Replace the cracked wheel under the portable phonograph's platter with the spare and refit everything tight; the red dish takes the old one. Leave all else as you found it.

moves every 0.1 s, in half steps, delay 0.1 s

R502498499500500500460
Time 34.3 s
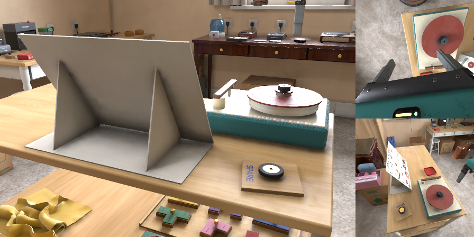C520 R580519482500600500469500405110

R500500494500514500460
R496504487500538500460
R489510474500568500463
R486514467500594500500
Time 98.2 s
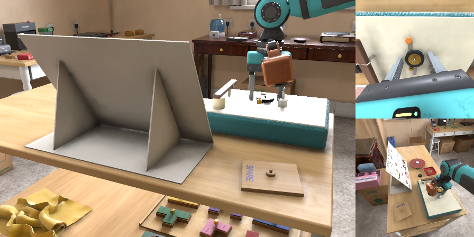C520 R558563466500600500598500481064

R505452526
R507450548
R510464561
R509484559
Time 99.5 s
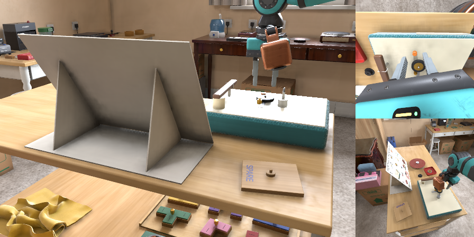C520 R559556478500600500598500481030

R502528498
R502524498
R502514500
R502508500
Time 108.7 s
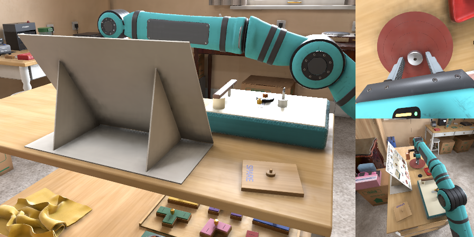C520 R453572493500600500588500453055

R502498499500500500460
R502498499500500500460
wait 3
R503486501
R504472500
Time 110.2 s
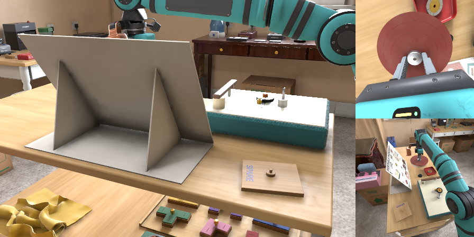C520 R472549486500600500588500453037

R621454458
R622458457
R625462458
R627466457
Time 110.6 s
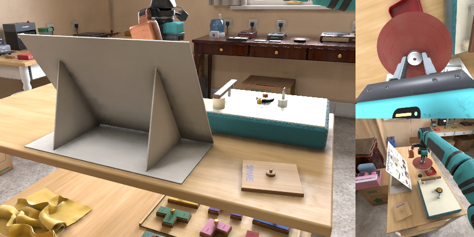C520 R492542479500600500588500453037

R627470457
R626474455
R626476455
R628478454
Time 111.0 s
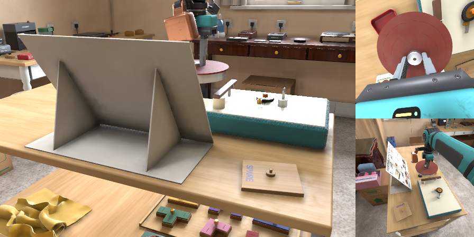C520 R511539472500600500588500453037

R629482456
R629486456
R627490457
R627492457
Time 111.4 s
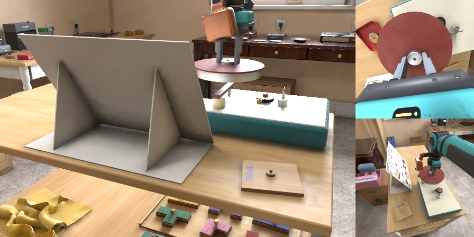C520 R534537465500600500588500453037

R626498455
R622504457
R607514463
R582524472
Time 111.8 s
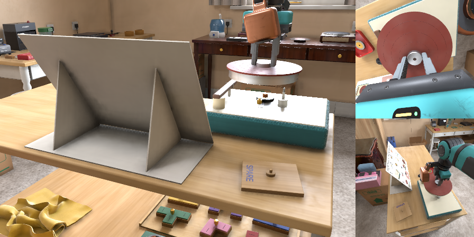C520 R555537457500600500588500453037

R550532483
R523534492
R506528499
R502520499
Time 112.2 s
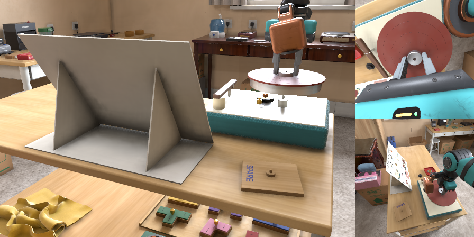C520 R566543453500600500588500453037

R502508499
hold
hold
hold
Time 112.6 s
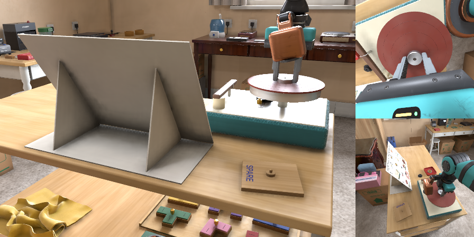C520 R566546454500600500588500453037

R502500499
R503504501
R503510501
R501514502
R500520500
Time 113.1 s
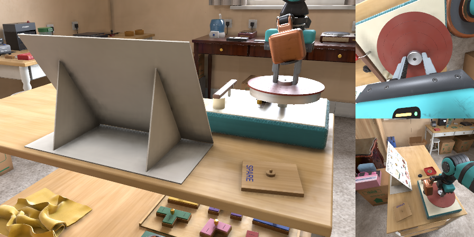C520 R566548454500600500588500453037

R502524499
R502526499
R502522499
R502516499
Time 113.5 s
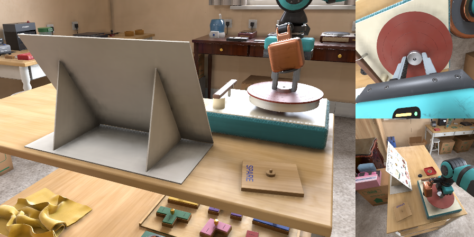C520 R566553454500600500588500453037

R502508499
hold
hold
R502500499500500500518
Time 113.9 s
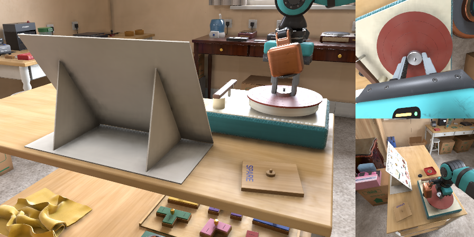C520 R566555454500600500588500453037

hold
hold
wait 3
R502492499
R502486499
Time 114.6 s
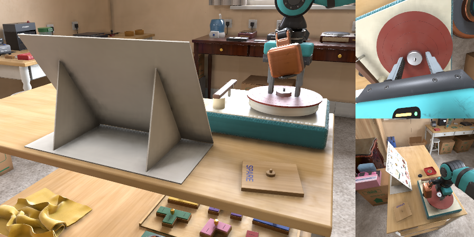C520 R566555454500600500588500453055

R502478499
R498474501500502500500
R480462506500510500500
R454454511500520500500
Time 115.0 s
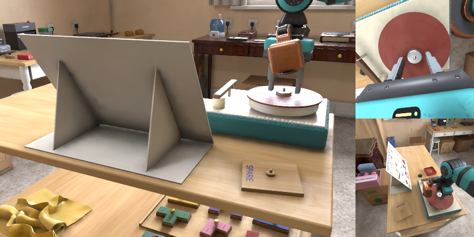C520 R566553454500600500588500453055

R423456518500532500500
R400464523500542500500
R385476526500548500500
R381484529501550502490
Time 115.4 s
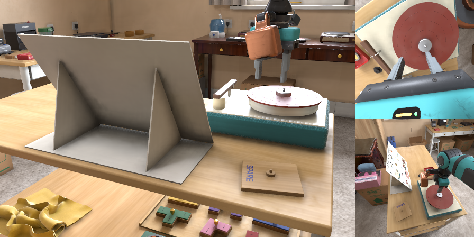C520 R555545456501600500579500439055

R380492528501552501500
R380498527500552503500
R379508528499552502500
R380516530499550502500
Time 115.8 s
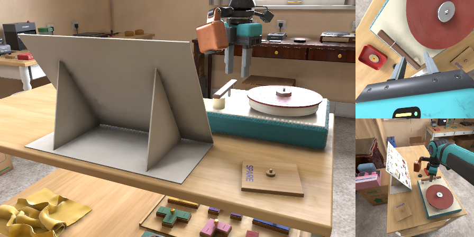C520 R533544461501600500557500418045

R382526529502548501500
R385534527502548501500
R392548524502546501500
R401560524499542502500
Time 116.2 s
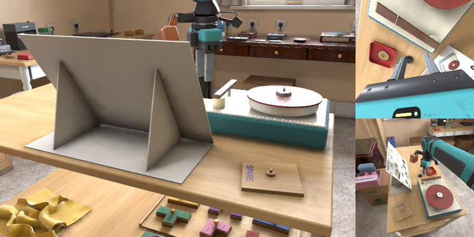C520 R510549467501600500526500403045

R417576520500534502500
R437586516500528502500
R463582510
R482566505502510502500
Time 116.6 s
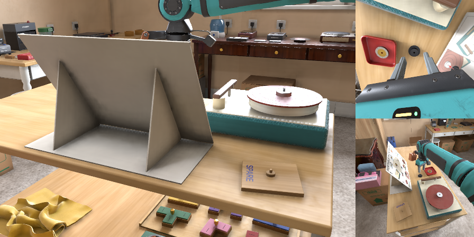C520 R497560470500600500507499400045

R496536502
R500514500
R502502500500500500500
hold
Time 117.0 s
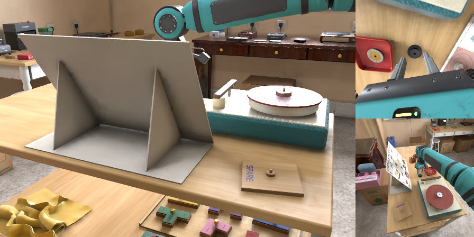C520 R494569471500600500503500400045

hold
R500506500
R500516500
R500528500
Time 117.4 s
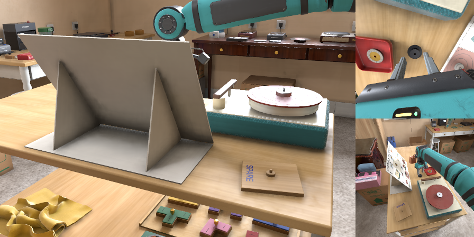C520 R494570471500600500503500400045

R502532500
R502530500
R502524500
R502516500
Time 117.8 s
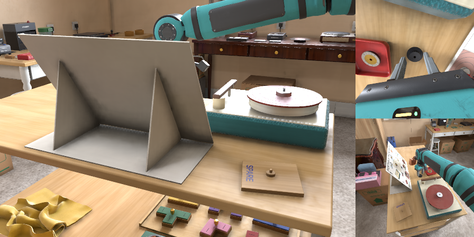C520 R494576471500600500503500400045

R502508500
hold
R502498500
R502498500500500500460
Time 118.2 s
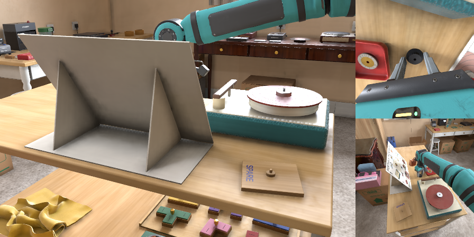C520 R494578471500600500503500400045

R502498498500500500460
R502498498500500500462
hold
hold
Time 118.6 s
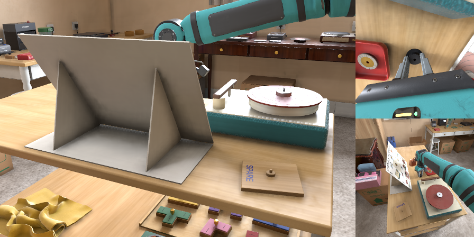C520 R494578471500600500503500400028

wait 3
R502486500
R502470500500498500500
R506442500500496500500
R512418498500488500500
R528398493500472502500
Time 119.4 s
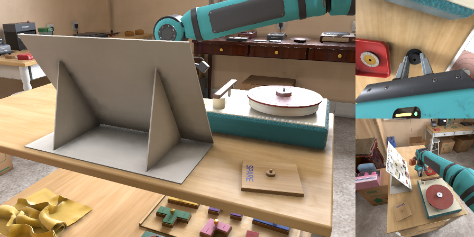C520 R494574471500600500504500400028

R547388488500454500500
R572392483500430500500
R591402479500412500500
R607422477500394500500
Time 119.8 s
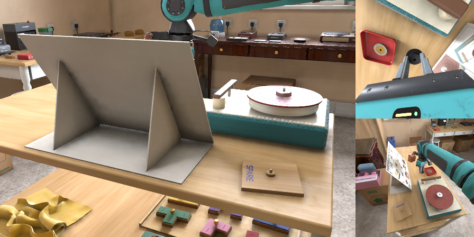C520 R503554469500600500534500406028

R617438474500384500500
R623456471499376497500
R625470471500374497500
R627482469500372497500
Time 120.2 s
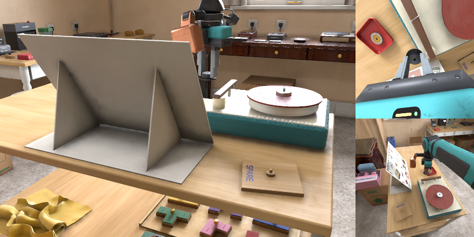C520 R520544465499600500582501442028

R629490471499372498500
R629498470500372498500
R627506470500374498500
R623516469500376498500
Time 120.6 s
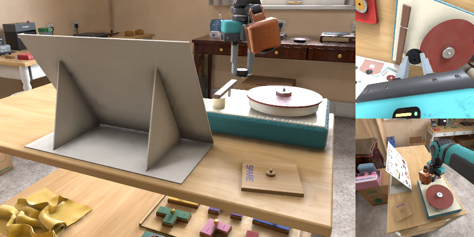C520 R542542460499600500599501516028

R617522473501382498500
R595526478501406498500
R567528484500434500500
R536520490499464498500
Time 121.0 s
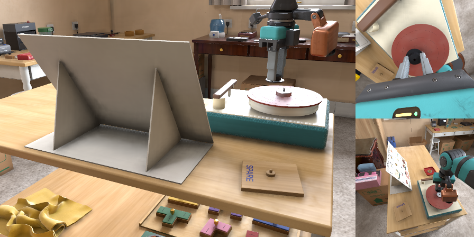C520 R563546455499600500561500580028

hold
hold
hold
R502502499
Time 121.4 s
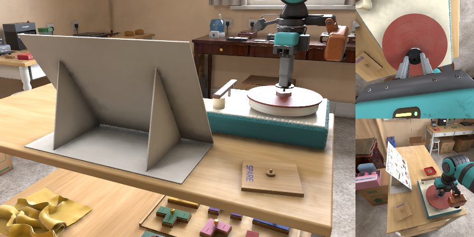C520 R566548454500600500552500586028

R502506499
R502510499
R503512501
R503510501
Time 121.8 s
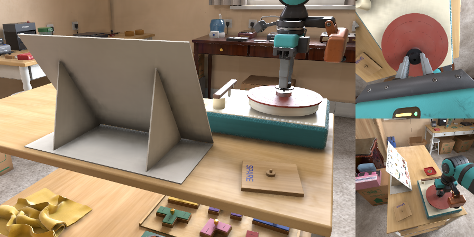C520 R566550454500600500552500586028

R502508499501506502500
R502502499501532502500
R502502499500566500500
R502502499500600500500
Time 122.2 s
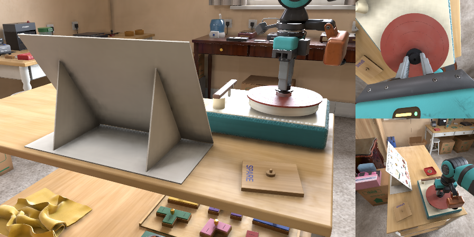C520 R566551454500600500560500580028

R502502499500620500500
R501502498500628500500
R501502498500632500500
R501502498500632500500
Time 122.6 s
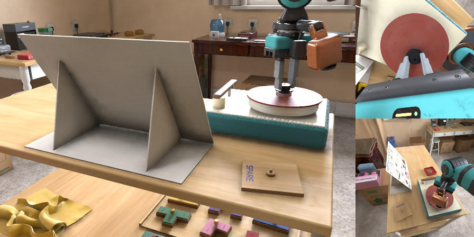C520 R566551454500600501597500523028

R502502498498632500500
R502502498498632502500
R501502498499632502500
R502502499500632500500
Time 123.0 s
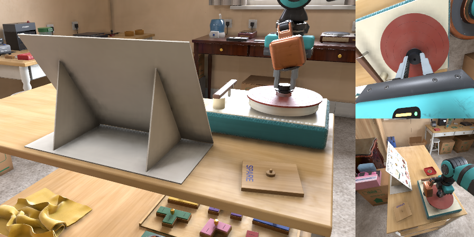C520 R566551454500600500584500446028

R502502499500632500500
R501502498500634500500
R501502498500634500500
R501502498500632500500
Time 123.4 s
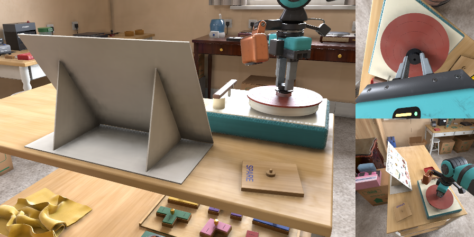C520 R566551454500600500521500402028

R502502498500632500500
R502502498500632502500
R501502498501632502500
R502502499500632500500
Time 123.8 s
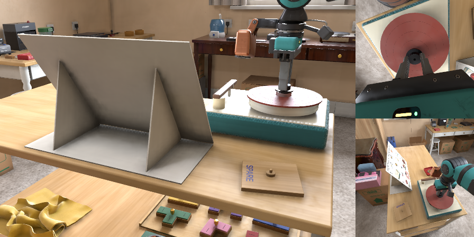C520 R566551454500600500437500422028

R502502499500632500500
R501502498500632500500
R501500498500632500500
R501500498500634500500
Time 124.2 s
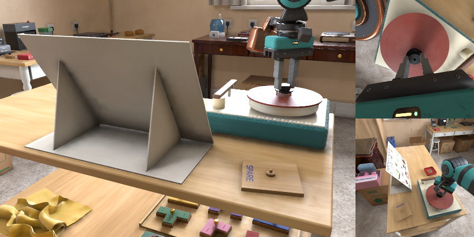C520 R566551454500600500402500481028

R502500498500634500500
R502500498500632500500
R501500497500632500500
R502498499500632500500
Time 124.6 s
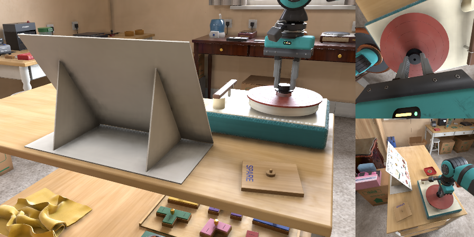C520 R566551454500600500418500557028

R502498499500630500500
R501498498500622500500
R501498498500604500500
R501496498500568500500
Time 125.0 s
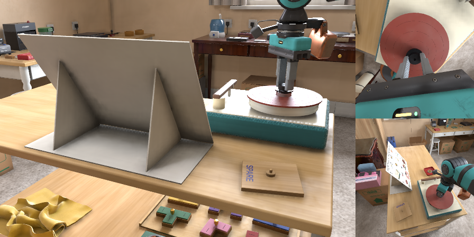C520 R566551454500600500480500598028

R502496498500534500500
hold
hold
hold
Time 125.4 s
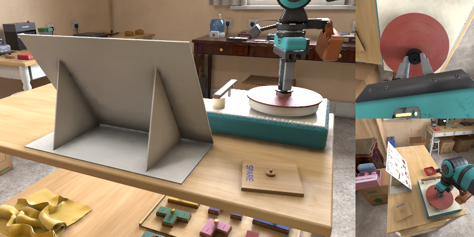C520 R566551454500600500502500600028

R502496498500500502515
R502496498500500502514
hold
hold
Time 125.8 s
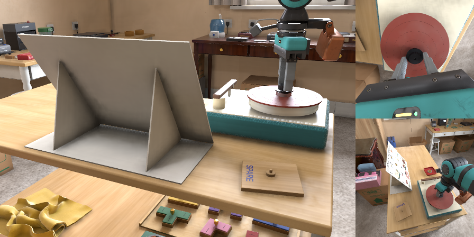C520 R566551454500600500502500600042

R500500500500494500500
R500498500500466500500
R500498500500434500500
R502498500500402500500
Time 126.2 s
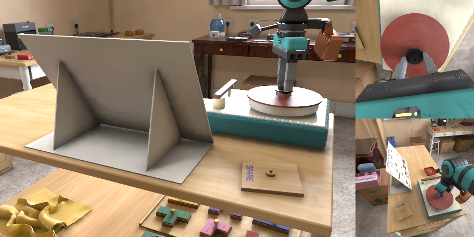C520 R566551454500600500486500599042

R502498500502384500500
R502498499502374501500
R501498498502370501500
R501498498500370500500
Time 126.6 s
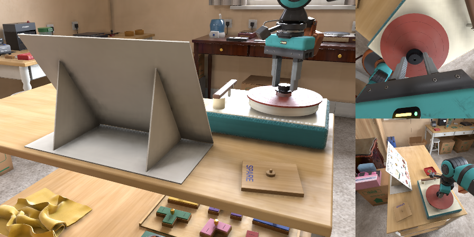C520 R566551454500600500424500564042

R502498499500370500500
R502498499500372500500
R502498499501372502500
R502498500500372502500
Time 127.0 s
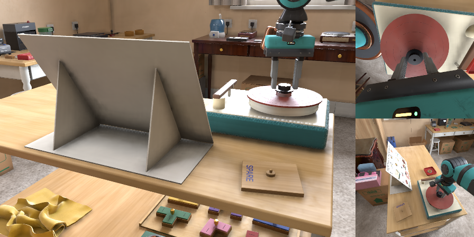C520 R566551454500600500400500501042

R502498500500372500500
R502498501500370500500
R503498499500370500500
R503498500500370500500
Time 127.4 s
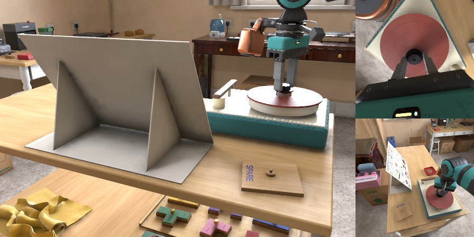C520 R566551454500600500428500431042

R503498500501372502500
R502498499500372500500
R502498499500372500500
R502496500498372500500
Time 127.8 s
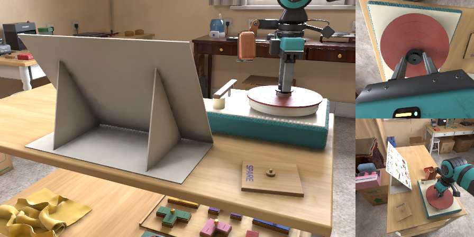C520 R566551454500600501498501400042

R502498500498372500500
R502498501500370500500
R501498498500370500500
R501498498500370500500
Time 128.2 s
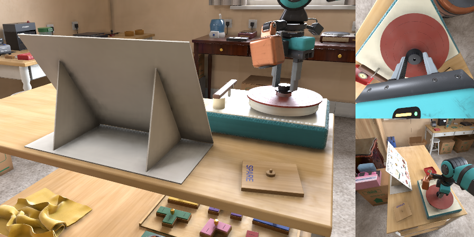C520 R566551454500600500569500428042

R502496499500374500500
R503498501500382500500
R503498501500398500500
R502498500500432500500
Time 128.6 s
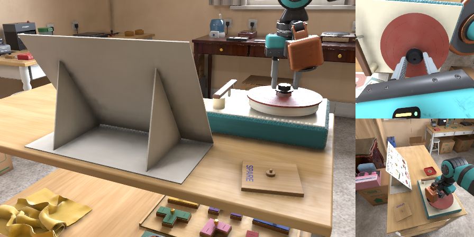C520 R566551454500600500600500494042

hold
hold
R502498500500500498460
R502498500500500500460
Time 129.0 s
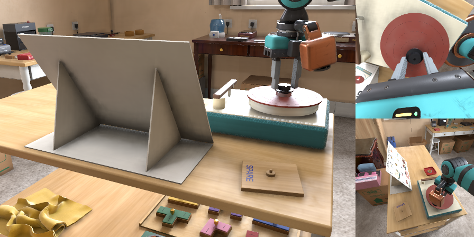C520 R566551454499600500599500516042

R502498500500500500465
hold
R502498500500506500500
R502498500500534500500
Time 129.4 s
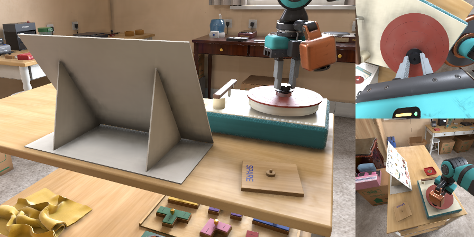C520 R566551454500600500599500516028

R502498500500566500500
R502498500500598500500
R502498500500616500500
R502498500500626500500
